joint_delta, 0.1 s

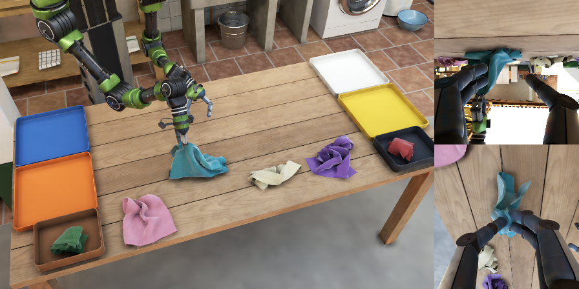R joints -20 40 87 -25 -94 -149, 680 -46 202, 0 0 -100, -94 34 0, 4, tips 0 -9 145, 12 12 147, -12 12 147. L joints -12 -23 128 -42 -43 -69, 517 156 105, 80 -37 -47, 45 89 8, 59, tips 0 39 145, 12 -38 147, -12 -37 146. Torso joints 572. Base. Camera 1622 -606 1393, -53 41 -74, 62 79 0

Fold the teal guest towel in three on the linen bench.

R500500500500500500496t500508497i500493498m500493497 L500500500501499499501t500500500i500501500m500500500 B500500500
